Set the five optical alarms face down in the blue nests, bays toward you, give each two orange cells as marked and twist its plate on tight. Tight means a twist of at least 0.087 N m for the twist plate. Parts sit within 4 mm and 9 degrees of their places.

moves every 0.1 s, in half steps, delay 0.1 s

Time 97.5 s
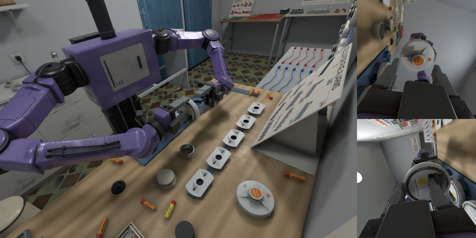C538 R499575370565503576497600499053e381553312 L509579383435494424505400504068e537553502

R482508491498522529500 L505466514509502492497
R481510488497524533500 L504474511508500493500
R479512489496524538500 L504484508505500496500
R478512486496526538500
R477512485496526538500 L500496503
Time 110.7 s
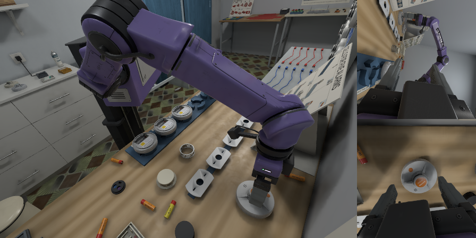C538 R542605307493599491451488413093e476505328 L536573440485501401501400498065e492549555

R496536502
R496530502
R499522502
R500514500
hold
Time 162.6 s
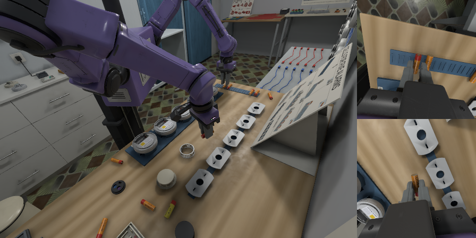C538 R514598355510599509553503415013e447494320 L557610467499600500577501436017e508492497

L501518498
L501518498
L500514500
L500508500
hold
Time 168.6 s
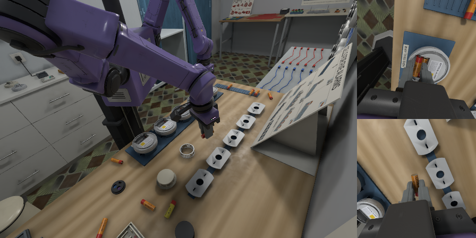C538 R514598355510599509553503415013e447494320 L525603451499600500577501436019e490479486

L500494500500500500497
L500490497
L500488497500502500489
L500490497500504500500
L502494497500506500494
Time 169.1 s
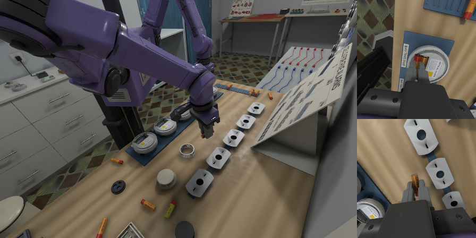C538 R514598355510599509553503415013e447494320 L525602450499600500577501436006e490479486

L502498497500506500500
hold
L500504500500504500500
L499506502
L499510502
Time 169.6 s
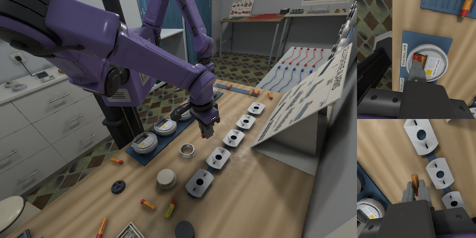C538 R514598355510599509553503415013e447494320 L525602450499600500575501433000e490479487

L498510499
L500512497
L500512497
L500510497
L500508500
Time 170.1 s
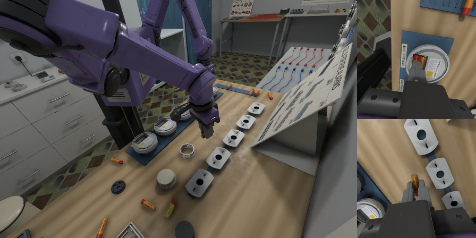C538 R514598355510599509553503415013e447494320 L525604450499600500574501433000e491480485

hold
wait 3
L500504500
L500500500
L500492500
L500484500500500500514
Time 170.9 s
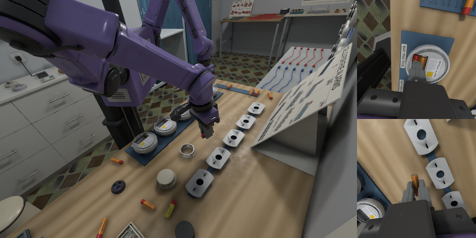C538 R514598355510599509553503415013e447494320 L525604450499600500574501433000e491480485

L508480503500500500506
L520480507500498500495
L540484513
L562488518500498500506e525512527
L579494525500498500500e536522528
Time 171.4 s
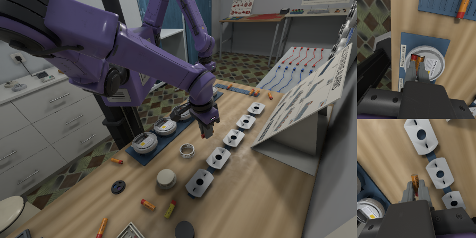C538 R514598355510599509553503415013e447494320 L529600451499600500575501433013e491479489

L591498530500496500505e544528529
L597502534
L596506533500496500503
L585512530
L573518526
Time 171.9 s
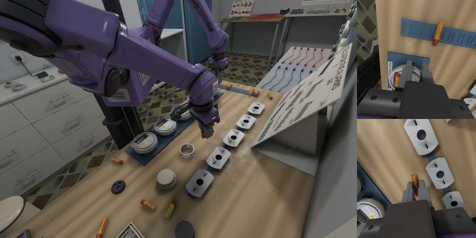C538 R514598355510599509553503415013e447494320 L545600456498600500576501435021e499484493

L563526523501498498500
L555530520
L547530518
L539528515
L529522512
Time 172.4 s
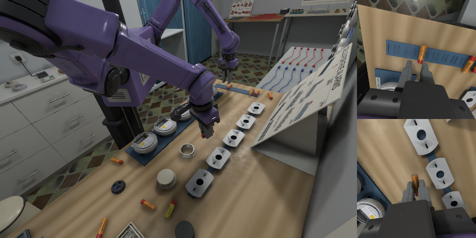C538 R514598355510599509553503415013e447494320 L559605461498600500577502436021e507492494

L520516507
hold
L504504501
hold
hold
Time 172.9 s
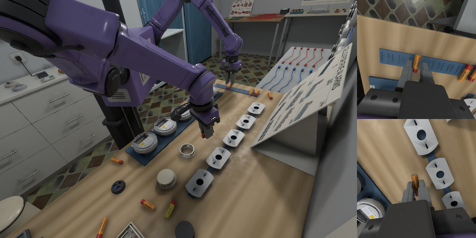C538 R514598355510599509553503415013e447494320 L563608463499600500577501436021e510495495

hold
L498504499
L498508499
L497514500
L497518500
L498520499
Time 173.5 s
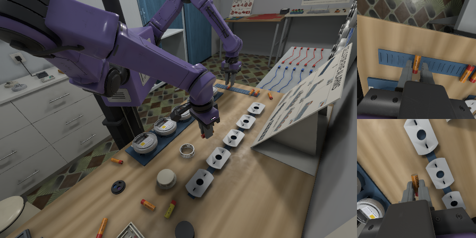C538 R514598355510599509553503415013e447494320 L563610463499600500577501436021e510496494

L498520499
L500516497
L500512500e508510506
Le505506506
hold
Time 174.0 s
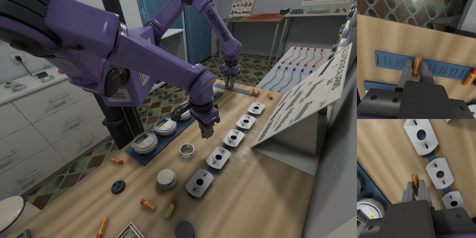C538 R514598355510599509553503415013e447494320 L562613463498600500577501436021e512497493

L500500500
hold
hold
L500500500500500500486
L500500500
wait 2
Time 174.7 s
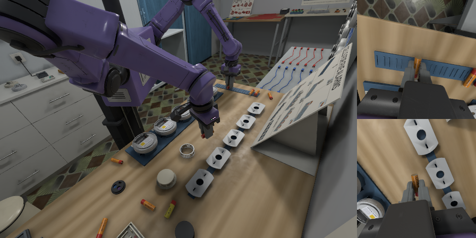C538 R514598355510599509553503415013e447494320 L563614463499600500577501436013e512498494

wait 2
L500496500
L501492498
L501484498
L498476499
L494464498
L486456495
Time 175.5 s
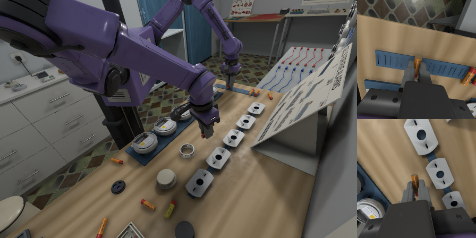C538 R514598355510599509553503415013e447494320 L563612463499600500577501436013e511497494

L474448488
L463446479
L450452469
L442462460
L431478452
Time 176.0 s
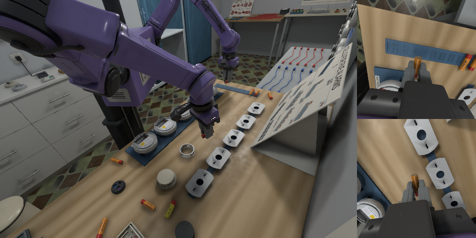C538 R514598355510599509553503415013e447494320 L557602459499600500577501436013e504489494

L424490444e468474473
L418498442
L416502443
L413502443
L411502442
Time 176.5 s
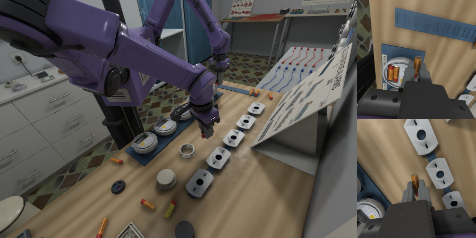C538 R514598355510599509553503415013e447494320 L540599447499600501577501436013e496482486

L412500440
L411500442
L413500443
L413500446
L419502448
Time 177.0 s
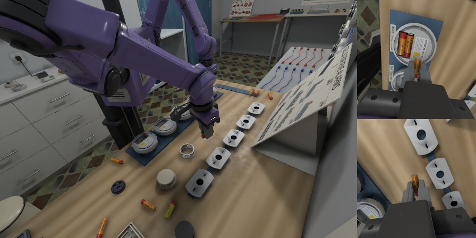C538 R514598355510599509553503415013e447494320 L524599436499600501577501436013e489480478

L428502452e474496472
L444506462
L460508474
L475508486
L485506493
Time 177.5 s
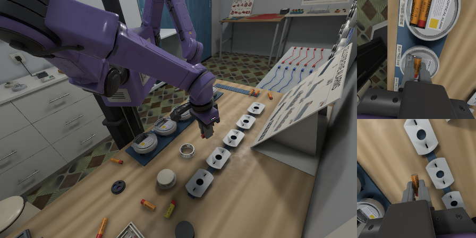C538 R514598355510599509553503415013e447494320 L510600427499600501577501436013e483479471

hold
hold
hold
L500502500
L500504500
L500508500
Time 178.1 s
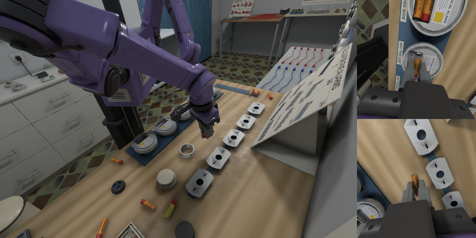C538 R514598355510599509553503415013e447494320 L508601426499600500577501436013e482479470

L500508500
L500508500
L502508501e510506500
L502506501e515506504
L500506500e515506507
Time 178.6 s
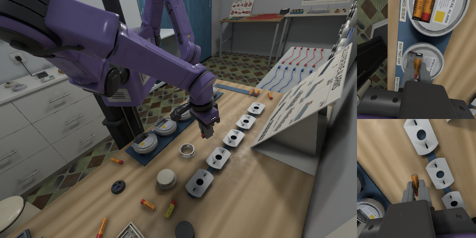C538 R514598355510599509553503415013e447494320 L509602426499600500577501436013e483479469

hold
hold
hold
hold
L500500500500500500515
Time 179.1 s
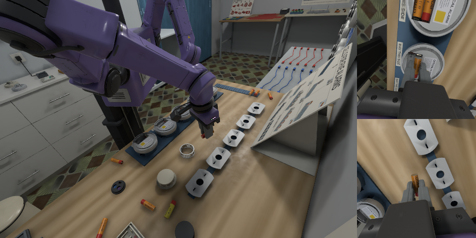C538 R514598355510599509553503415013e447494320 L509603426499600500577501436013e485480470

L500500500500500500506
hold
hold
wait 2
L502496501
L500494500500500500493
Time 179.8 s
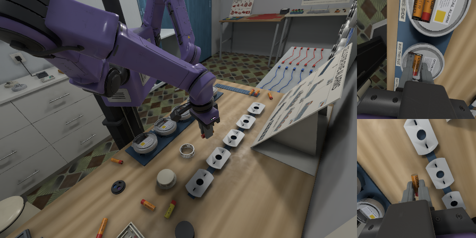C538 R514598355510599509553503415013e447494320 L509603426499600500577501436019e485480470

L499490502
L496492502500500500487
L495494504
L493498502500500500495
L496500502
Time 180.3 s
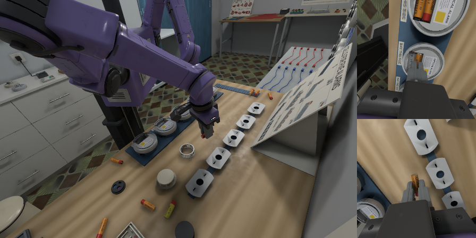C538 R514598355510599509553503415013e447494320 L508602426499600500577501436000e484479471

L497504500
L499508502
L499510502
L499512502
L498512503
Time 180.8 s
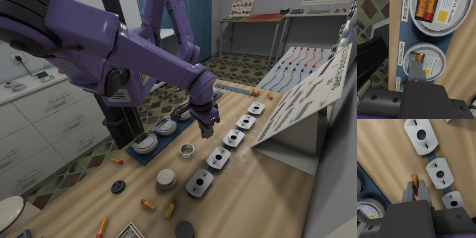C538 R514598355510599509553503415013e447494320 L508603426499600500577501436000e484480471

L499510502
L500508500
hold
hold
hold
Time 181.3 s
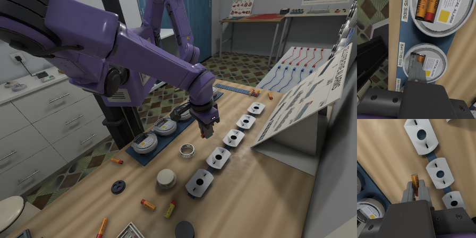C538 R514598355510599509553503415013e447494320 L507604426499600500577501436000e484480470

L500502500
L502498501
L503490500
L509480502
L523476503
L541478506500500500514
L568486510500500500507
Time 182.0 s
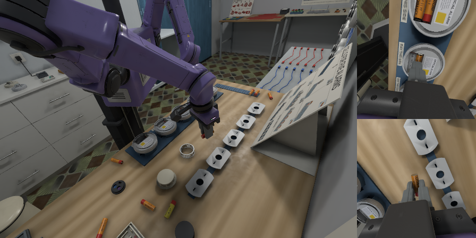C538 R514598355510599509553503415013e447494320 L509601427499600500577501436000e485479473

L590492514500500500508e549516525
L607498519
L614500522500500500503
L616502523
L615500521500500500503
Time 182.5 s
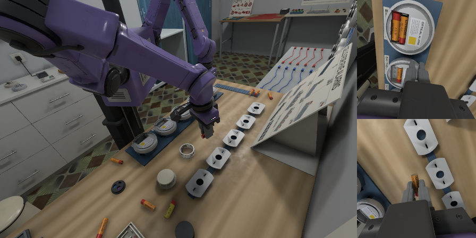C538 R514598355510599509553503415013e447494320 L526600429498600500577501436008e493482477

L615498518
L615496515e552540517
L616498516e552544515
L619500519501500498505e552550515
L618504520
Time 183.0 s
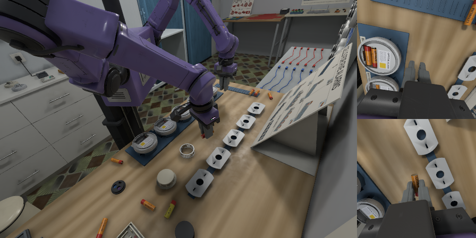C538 R514598355510599509553503415013e447494320 L550599433498600500577502436011e504490481

L615506521
L605510521
L597516519
L583524516
L572530515
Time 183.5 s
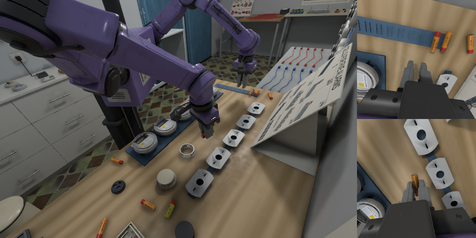C538 R514598355510599509553503415013e447494320 L575601438498600501577502436016e516505482

L557536511
L545536510
L531530506
L520520503
L510510503
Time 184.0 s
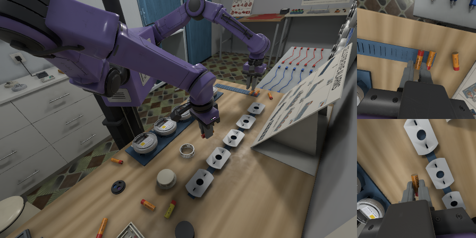C538 R514598355510599509553503415013e447494320 L585608441498600501577502436016e520514480

L504504501
hold
hold
L500502500
L500506500
L500512500
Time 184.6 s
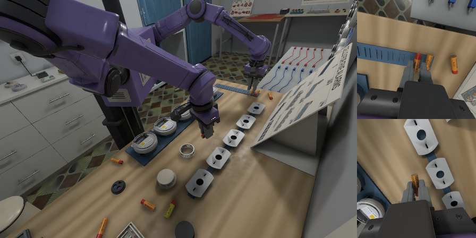C538 R514598355510599509553503415013e447494320 L586609441498600500577502436016e521515480

L502518501
L500520503
L500518503
L499514502
L498510499
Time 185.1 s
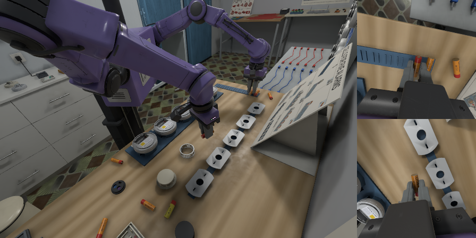C538 R514598355510599509553503415013e447494320 L587613441498600500577502436016e522517480

hold
L500502500
hold
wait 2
L500500500500500500491
hold
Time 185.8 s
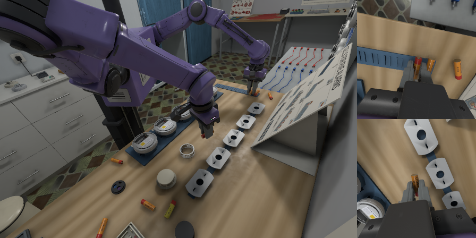C538 R514598355510599509553503415013e447494320 L587614441498600500577502436016e522518480

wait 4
L497496500
L497492500
L499482502e499488512
Re500502497 L498472503e496484515
L492460501
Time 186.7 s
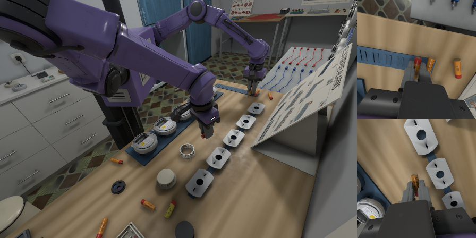C538 R514598355510599509553503415013e447494320 L586613441498600501577502436013e522517480

L481452498
L468444493
L455444490
L437454490
L423468489
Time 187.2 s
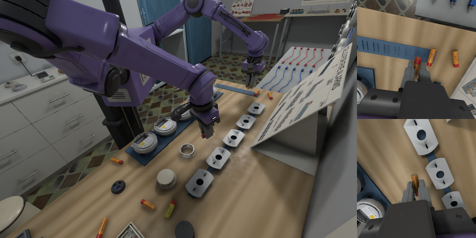C538 R514598355510599509553503415013e447494319 L582603441499600500577501436013e518509482

L407484486
L397492484
L387498483e453444502
L384498484
L384498484
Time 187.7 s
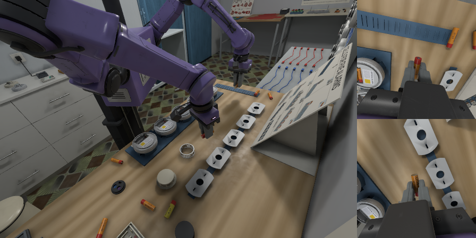C538 R514598355510599509553503415013e447494319 L564599437499600501577501436013e509495482

L385496485
L387496483
L387498483
L385502482e450464487
L384504484e450468487
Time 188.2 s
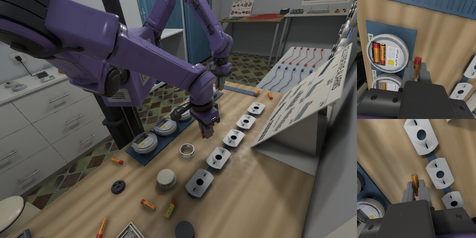C538 R514598355510599509553503415013e447494319 L540598434499600500577501436013e498485480

L385504485e451472485
L390504486e449474484
L399504488
L407504489
L426506491
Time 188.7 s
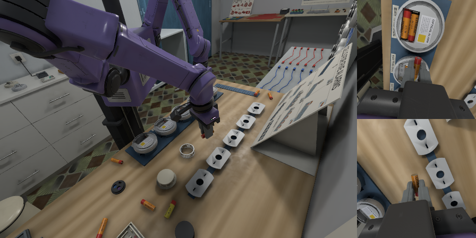C538 R514598355510599509553503415013e447494320 L515599430499600501577501436013e485479476

L445508493
L468508493
L481506495
hold
hold
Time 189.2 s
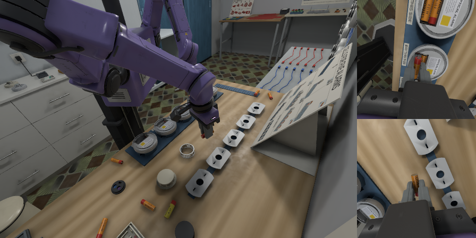C538 R514598355510599509553503415013e447494319 L506601428498600501577502436013e482478473

hold
L500500500
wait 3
L502502501
L502506501
L502508501
L503510500
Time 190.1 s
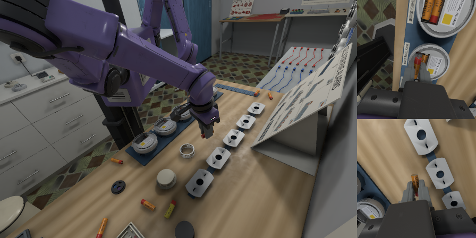C538 R514598355510599509553503415013e447494319 L506601428498600501577502436013e482478473

L501510498
L501508498
hold
L500502500
hold
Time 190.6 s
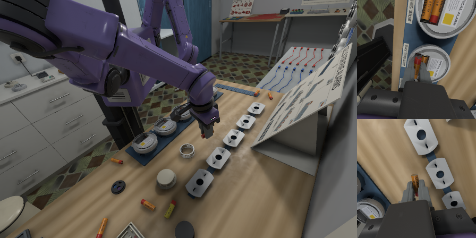C538 R514598355510599509553503415013e447494319 L506603428498600501577502436013e483479471

hold
L500500500500502500514
L500500500500502500506
hold
hold
hold
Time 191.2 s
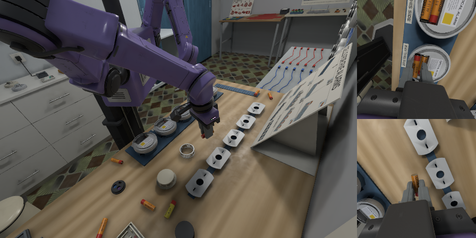C538 R514598355510599509553503415013e447494319 L506603428498600500576502435019e483479471

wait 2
L498500499
L497500498
L494500495500498500500
L492500494
L492500494
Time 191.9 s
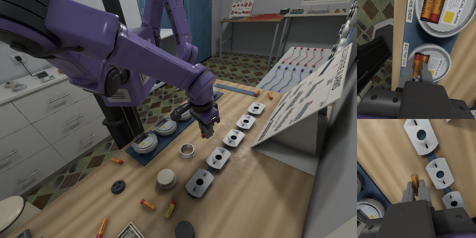C538 R514598355510599509553503415013e447494319 L505603428498600501576502436019e483479471

L495500494
hold
hold
hold
L500500500498500499490
hold
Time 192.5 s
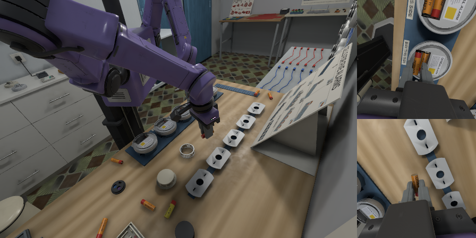C538 R514598355510599509553503415013e447494319 L505603427498600501577502436019e482479470

hold
L499500502500500500494
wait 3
L500500503
L502500504
L504500505
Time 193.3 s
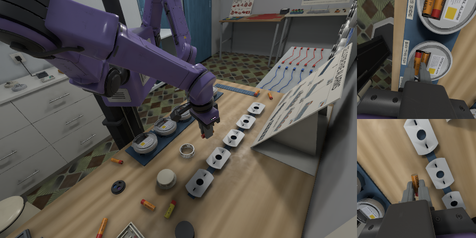C538 R514598355510599509553503415013e447494319 L504603427499600500577501436013e482479470

hold
L502500504
hold
hold
hold
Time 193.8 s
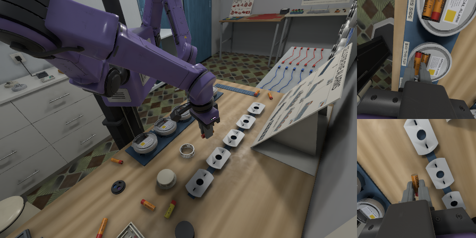C538 R514598355510599509553503415013e447494319 L505603428499600500577501436013e482479471

L499500502500500500514
L500500500500500500506
L500500500
hold
hold
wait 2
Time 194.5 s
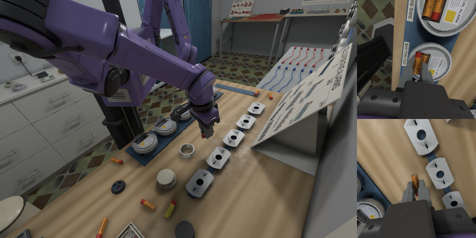C538 R514598355510599509553503415013e447494319 L505603428499600500577501436019e482479471

L500496500
L500492500500500500497
L500490500500500500507
L500490500500500500490
L503492500500500500492
L506494499500500500484
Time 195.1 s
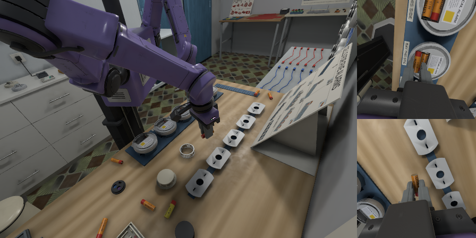C538 R514598355510599509553503415013e447494319 L505602428499600500577501436016e482478472

L507498500
L504502501
L503504500
L500508500
L502510501
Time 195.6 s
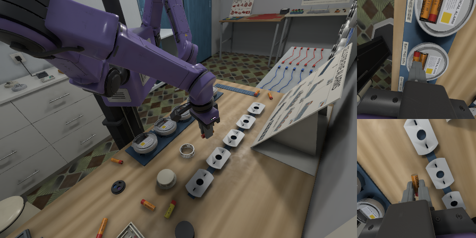C538 R514598355510599509553503415013e447494319 L506602427499600500577501436000e482478472

L502512501
L502510501
L503508500
hold
hold
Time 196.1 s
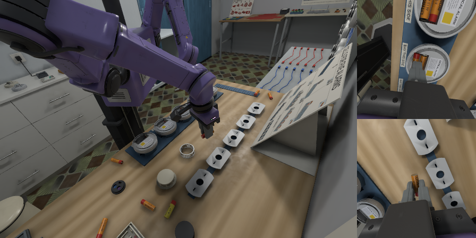C538 R514598355510599509553503415013e447494319 L506604428499600500577501436000e483479470

L500500500
hold
hold
hold
L500502503
L499506502
